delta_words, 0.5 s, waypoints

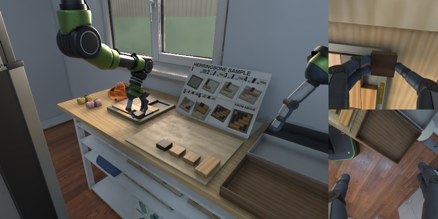R 296 195 344, 0 100 0, 100 0 -6, 126, tips 0 -75 146, 12 74 147, -12 74 147. L -133 425 891, 6 100 6, -65 9 -75, 43, tips 0 30 145, 12 -30 146, -12 -30 146. Base. Camera 1269, 0 42 91, 100 1 0

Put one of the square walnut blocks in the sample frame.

R right 1 L left 32 down 3 away 69 tipaway 1 close 15t500490498i500507498m500508498 B500500500
